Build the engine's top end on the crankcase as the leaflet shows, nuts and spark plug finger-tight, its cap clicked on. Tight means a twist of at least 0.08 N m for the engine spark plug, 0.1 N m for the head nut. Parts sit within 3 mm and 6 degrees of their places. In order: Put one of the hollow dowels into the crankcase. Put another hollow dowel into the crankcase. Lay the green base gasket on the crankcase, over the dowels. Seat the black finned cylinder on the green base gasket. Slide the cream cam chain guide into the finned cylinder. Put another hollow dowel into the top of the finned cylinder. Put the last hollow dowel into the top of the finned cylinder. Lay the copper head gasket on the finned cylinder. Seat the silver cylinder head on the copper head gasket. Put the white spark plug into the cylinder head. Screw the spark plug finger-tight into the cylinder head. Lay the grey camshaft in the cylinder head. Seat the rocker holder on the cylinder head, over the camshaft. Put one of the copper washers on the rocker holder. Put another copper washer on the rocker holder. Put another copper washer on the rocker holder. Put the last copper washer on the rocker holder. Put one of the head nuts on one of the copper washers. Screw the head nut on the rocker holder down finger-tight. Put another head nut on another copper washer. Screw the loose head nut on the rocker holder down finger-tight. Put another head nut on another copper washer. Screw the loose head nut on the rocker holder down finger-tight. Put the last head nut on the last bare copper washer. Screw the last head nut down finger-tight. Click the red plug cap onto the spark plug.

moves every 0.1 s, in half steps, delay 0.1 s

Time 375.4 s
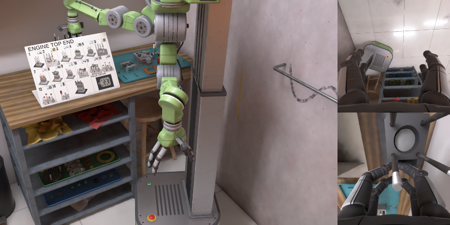C532 R373707741499600503442497581000t518494647i518510647m482506646r482495646e440649701 L507712503500600500412500453126t518574647i518426647m482426647r482574647e503667578

hold
Rt500508496i500485493m500489495r500511494
Rt500503499i500495498m500496498r500504498
Rt500499500i500501500m500501500r500499500
Rt500499500r500499500
Rt500498500i500502500m500502500r500498500
Rt500498500i500502500m500502500r500498500
Rt500493500i500505500m500506500r500494500
Rt500493499i500506499m500507500r500492500
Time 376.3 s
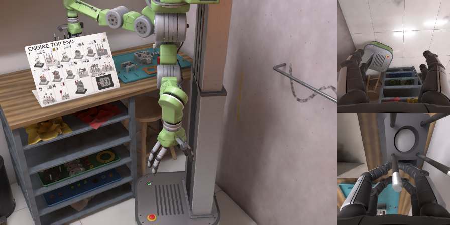C532 R373707741499600503442497581006t518491647i518513647m482509646r482492646e440649701 L507712503500600500412500453126t518574647i518426647m482426647r482574647e503667578

Ri500503499
Rm500504501
Rt500499500i500499500
R504492502
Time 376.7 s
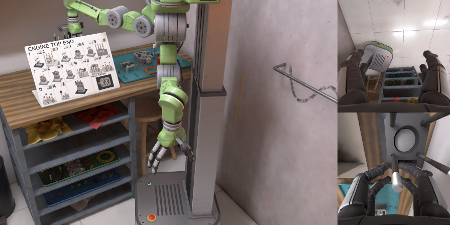C532 R373707741499600503442497581017t518484646i518517646m482515646r482485646e440649701 L507712503500600500412500453126t518574647i518426647m482426647r482574647e503667578

R504486504
R506478504
R508474506
R510468508
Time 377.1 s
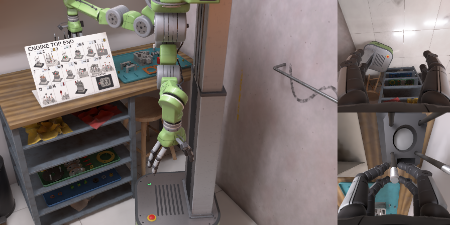C532 R373705742499600504442496581016t518484646i518516646m482516647r482485646e440648701 L507712503500600500412500453126t518574647i518426647m482426647r482574647e503667578

R509462510
R510468508
R506476506
R504488502
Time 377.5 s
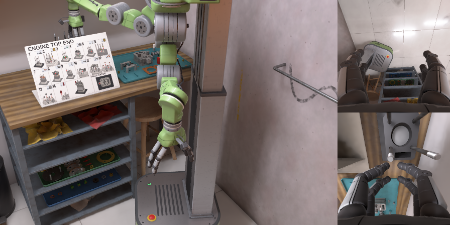C532 R374698744498600504442496581016t518484646i518516646m482516647r482485646e441644702 L507712503500600500412500453126t518574647i518426647m482426647r482574647e503667578

R502494500
hold
hold
R514506499496498502500t500498500i500502500m500502500r500497500
R530514498492498506500e526524499
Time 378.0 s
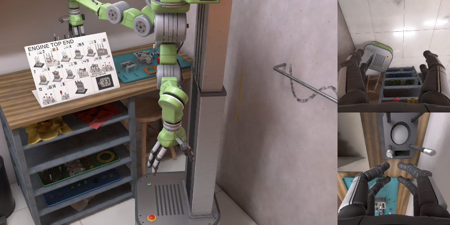C532 R375696745499600503442497581016t518484646i518516646m482516647r482485646e441643702 L507712503500600500411500453126t518574647i518426647m482426647r482574647e503667578

R548524494488498509500t500498500m500502500e546538496
R565530489483498513500e562544493
R583538482479496519500
R597544477475494525500
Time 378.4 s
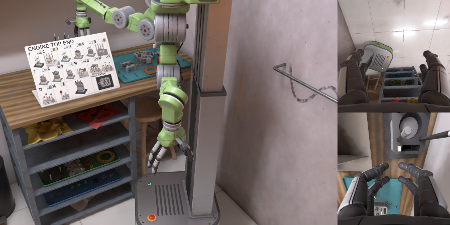C532 R383701744492600495441499581020t518482646i518518646m482518647r482482646e450650701 L507712503500600500412500453126t518574647i518426647m482426647r482574647e503667578

R607550473473494529500
R611552474472494531500
R615552474475496529500
R614550472475496527500
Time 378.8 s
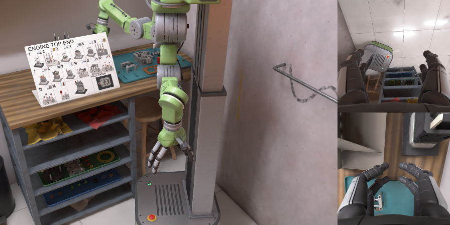C532 R402710739475595479438501578021t518482646i518518646m482518647r482482646e472661695 L507712503500600500412500453126t518574647i518426647m482426647r482574647e503667578

R602544471479498525500e562532459 Le500498500
R585540474483498521500
R563542479487498515500
R539542486492500510500
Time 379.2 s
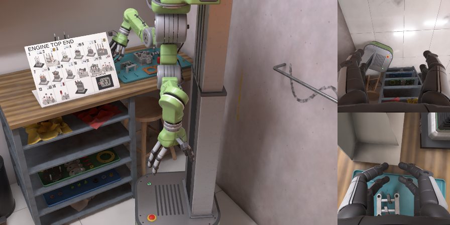C532 R423719733458584465436500577021t518482646i518518646m482518647r482482646e486668685 L507712503500600500411500453126t518574647i518426647m482426647r482574647e503667578

R518542491496500504500
R506536496
R502526500
R500516500500500500500
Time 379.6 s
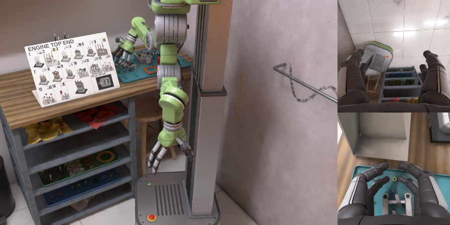C532 R430728730453579460436500577021t518482646i518518646m482518647r482482646e488671684 L507712503500600500412500453126t518574647i518426647m482426647r482574647e503667578

R500508500
hold
hold
hold
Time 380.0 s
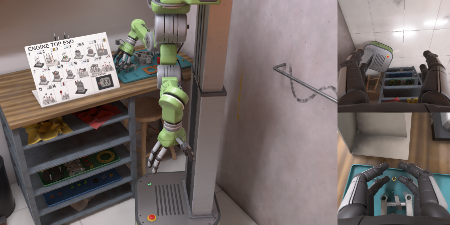C532 R430731730453579460436500577021t518482646i518518646m482518647r482482646e488672684 L507712503500600500411500453126t518574647i518426647m482426647r482574647e503667578

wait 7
R500500500
hold
hold
hold
R500508500
R498516500
R498518500
R500518498
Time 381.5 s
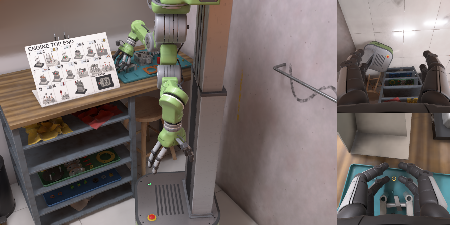C532 R430733730453579460436500577021t518482646i518518646m482518647r482482646e487673684 L507712503500600500412500453126t518574647i518426647m482426647r482574647e503667578

R502514498
R502508500
hold
hold
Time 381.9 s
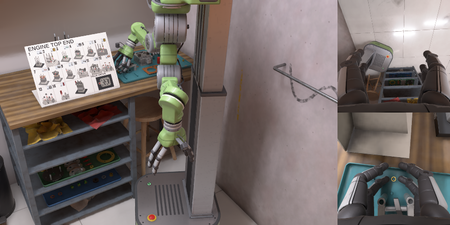C532 R430735730453579460436500577021t518482646i518518646m482518646r482482646e487674684 L507712503500600500412500453126t518574647i518426647m482426647r482574647e503667578

Rm500501500
hold
Rt500502500i500498500m500498500r500502500
Rt500504500i500495500m500496500r500504500
Rt500504500
Rt500504500i500495500m500496500r500504500
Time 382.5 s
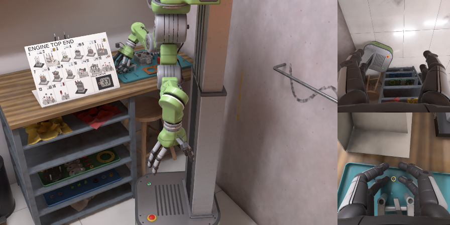C532 R430735730453579461436500577017t518483646i518517646m482517646r482483646e487674684 L507712503500600500412500453126t518574647i518426647m482426647r482574647e503667578

R500502498t500504500i500495500m500496500r500504500
Rt500504500i500495500m500496500r500504500
Rt500504500i500495500m500496500r500504500
Rt500504500i500495500m500495500r500499500
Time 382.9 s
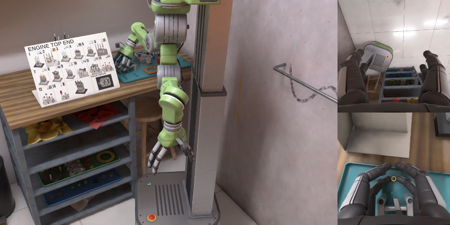C532 R430735730453579461436500577006t518488646i518511647m482513646r482487646e487674684 L507712503500600500411500453126t518574647i518426647m482426647r482574647e503667578

Rt500504500i500495500m500501500
Rt500504500i500496500m500501500
Rt500501500i500498499m500497499r500503499
Rt500503498i500494497m500492498r500508498
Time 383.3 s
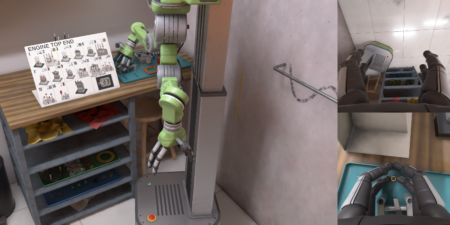C532 R430735730453579461436500577000t518492647i518506647m482512646r482486646e487674684 L507712503500600500411500453126t518574647i518426647m482426647r482574647e503667578

hold
Rt500504498i500493497m500492498
Rm500492497
R502496498
R502488498
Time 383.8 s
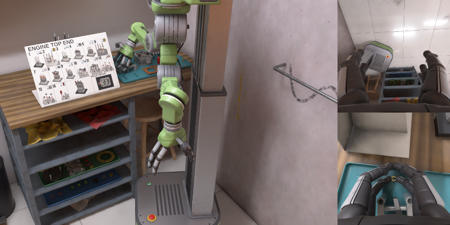C532 R430735730453579461436500577000t518493646i518505646m482511647r482487646e487674684 L507712503500600500412500453126t518574647i518426647m482426647r482574647e503667578

R500480498
R500476498r500507497
hold
R502494500
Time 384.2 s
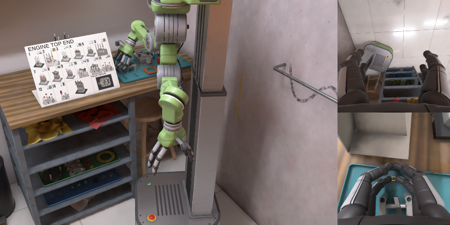C532 R430732730453579461436500577000t518493646i518505646m482511646r482487647e488673684 L507712503500600500412500453126t518574647i518426647m482426647r482574647e503667578

hold
hold
hold
R490492505
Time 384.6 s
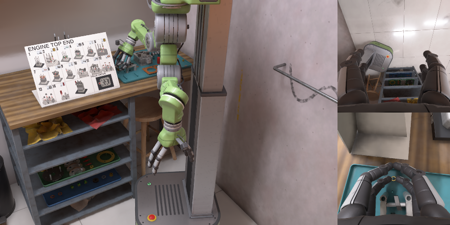C532 R430731730453579460436500577000t518493646i518505646m482511646r482487646e488672684 L507712503500600500411500453126t518574647i518426647m482426647r482574647e503667578

R477484511502502502500
R463474516
R451466522502502502500
R435454527502504502500
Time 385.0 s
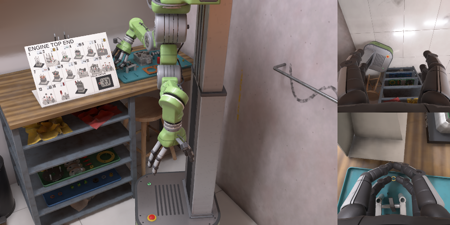C532 R426728732452579461436499577000t518493646i518505646m482511646r482487646e486672686 L507712503500600500412500453126t518574647i518426647m482426647r482574647e503667578

R422446528502504502500
R413438528502506502500
R407436527500508502500
R405434525498508500500
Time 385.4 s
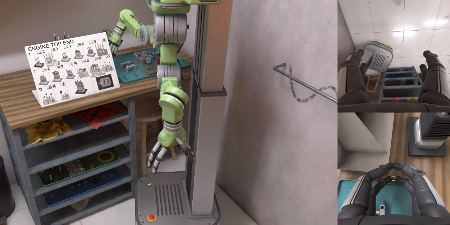C532 R409718738450579464439498579000t518493646i518505646m482511646r482487646e479667694 L507712503500600500411500453126t518574647i518426647m482426647r482574647e503667578

R405432523498510498500
R405426521500510498500
R409422519500512498500
R413418516500512498500
